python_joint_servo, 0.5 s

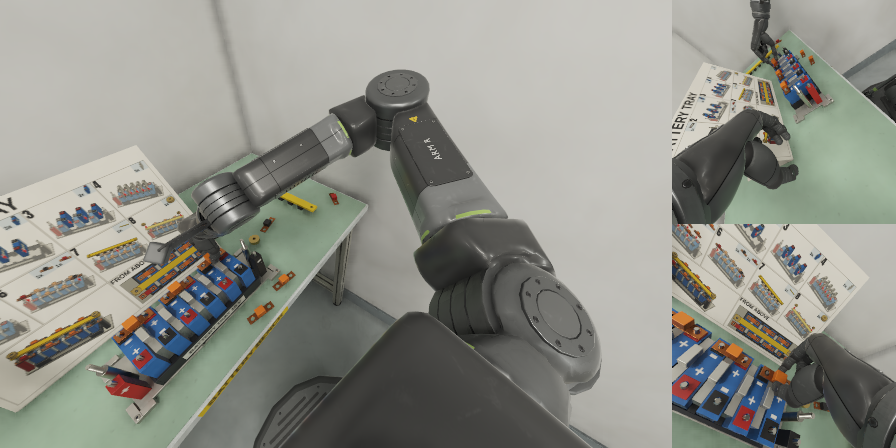R joints 108 34 -110 119 54 -59 83, 464 -48 111, 3 7 -100, 96 28 4, 6, tips 16 30 124, 16 58 126, 7 45 63, -10 43 56, -22 42 51. L joints 62 84 -50 109 117 -73 -48, 380 342 153, 0 0 -100, -34 94 0, 40, tips 15 -19 124, 24 -74 125, 6 -74 125, -10 -40 66, -21 -39 59. Torso joints 263. Base. Head -42 45. Camera 83 -53 531, 48 -47 -74, -67 -74 4
right.servo_j([1.882, 0.597, -1.924, 2.076, 0.942, -1.037, 1.455])
right.gripper.move(0.006)
right.move_thumb(0.016, 0.030, 0.124)
right.move_index(0.016, 0.058, 0.126)
right.move_middle(0.007, 0.045, 0.063)
right.move_ring(-0.010, 0.043, 0.056)
right.move_little(-0.022, 0.042, 0.051)
left.servo_j([1.074, 1.467, -0.875, 1.903, 2.037, -1.274, -0.845])
left.gripper.move(0.040)
left.move_thumb(0.015, -0.019, 0.124)
left.move_index(0.024, -0.074, 0.125)
left.move_middle(0.006, -0.074, 0.125)
left.move_ring(-0.010, -0.040, 0.066)
left.move_little(-0.021, -0.039, 0.059)
torso.move(0.263)
base.move(0.000, 0.000, 0.000)
head.move(-0.732, 0.787)

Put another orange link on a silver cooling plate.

right.servo_j([1.879, 0.625, -1.917, 2.078, 0.946, -0.994, 1.422])
right.gripper.move(0.000)
right.move_thumb(0.018, 0.047, 0.119)
right.move_index(0.019, 0.040, 0.119)
right.move_ring(-0.010, 0.043, 0.055)
right.move_little(-0.021, 0.041, 0.051)
left.move_middle(0.006, -0.075, 0.125)
head.move(-0.729, 0.787)
